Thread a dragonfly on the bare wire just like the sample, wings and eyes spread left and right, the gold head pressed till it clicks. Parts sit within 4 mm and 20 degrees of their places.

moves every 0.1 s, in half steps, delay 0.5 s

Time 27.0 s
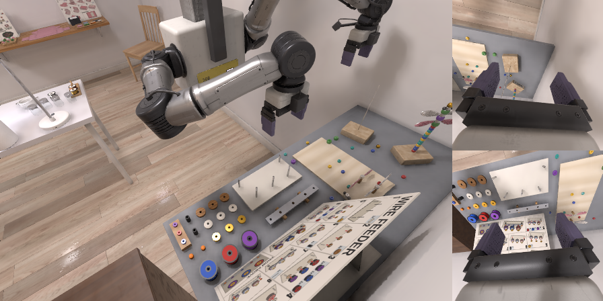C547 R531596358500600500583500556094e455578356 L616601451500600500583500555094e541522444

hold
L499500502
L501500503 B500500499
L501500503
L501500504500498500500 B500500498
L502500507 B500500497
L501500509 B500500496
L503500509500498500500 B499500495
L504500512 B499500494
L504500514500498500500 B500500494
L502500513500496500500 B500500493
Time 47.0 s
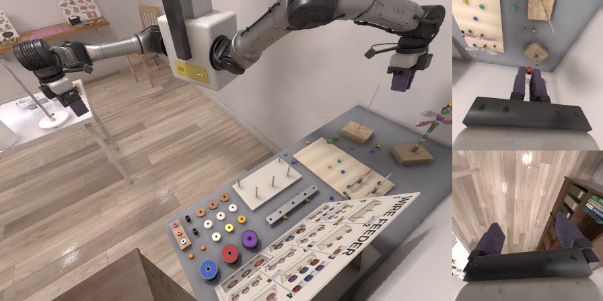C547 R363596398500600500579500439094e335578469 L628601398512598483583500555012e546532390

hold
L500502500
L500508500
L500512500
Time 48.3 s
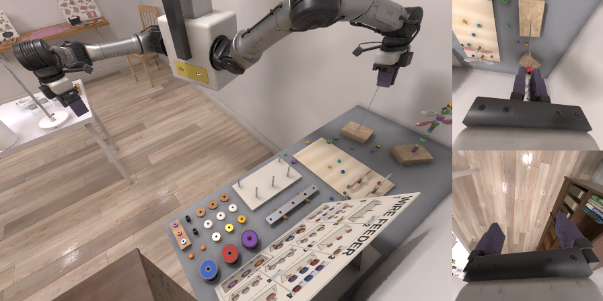C547 R363596398500600500579500439094e335578469 L626605409511598483583500555012e548533390

L500504500
L500502500
hold
hold
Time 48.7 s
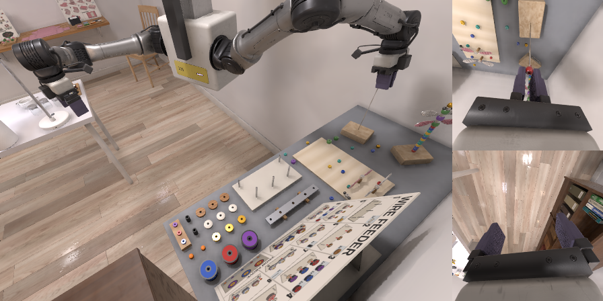C547 R363596398500600500579500439094e335578469 L626607409511598483583500555012e549534389

L500504500495500496500
L500510500488500492500e501500503
L500518500479500487500e504504499
L500524500472500482500e508508501
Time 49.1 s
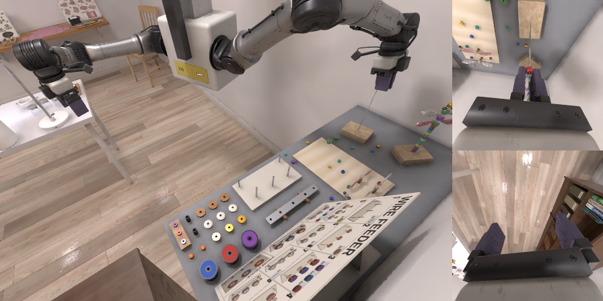C547 R363596398500600500579500439094e335578469 L626608409511598483583500555012e549534389

L500526500470500482500e511514497
L500526500469500479500e516526491
L499526502469500479500e520534485
L497528501469500479500e525534494
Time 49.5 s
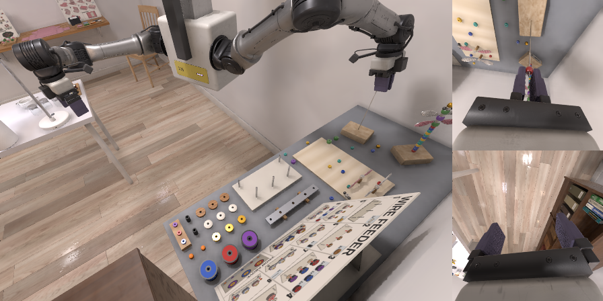C547 R363596398500600500579500439094e335578469 L626610409515596477583500555012e549534390

L499528502469500479500e528538497
L499532502470500482500e534538501
L499560502482500490500e539544504
L500586500493500496500e537562496
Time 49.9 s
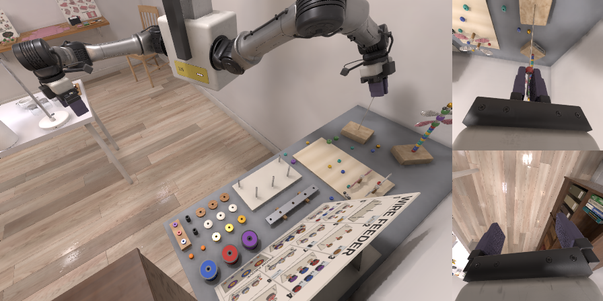C547 R363596398500600500579500439094e335578469 L625615410529585456583500555012e552538389

L500578500e528558492
L500554500500500500517
L500528500
hold
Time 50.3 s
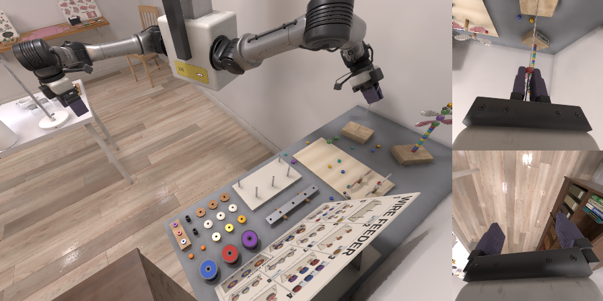C547 R362596398500600500579500439094e335578469 L625622410540569439583500555012e558546388

hold
hold
hold
L499500502
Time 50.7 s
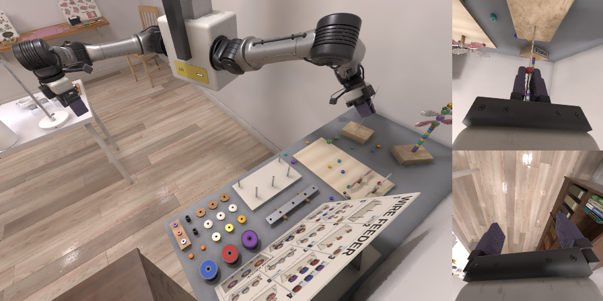C547 R363596398500600500579500439094e335578469 L625638410541567438583500555012e565557388

L491498514
L478498528
L465498535501500503500
L456498530504502506500
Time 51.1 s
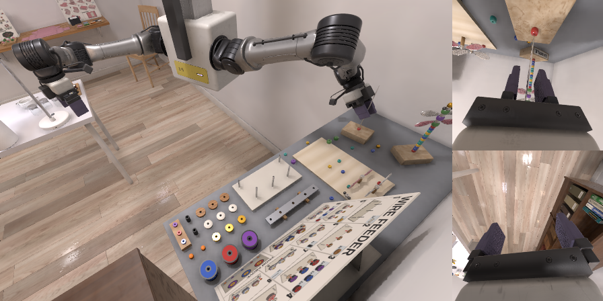C547 R363596398500600500579500439094e335578469 L625638410541568439583500555029e565557388

L446502505512506515500
L439508480520508523500
L439510461523508527500
L440510453525506527500
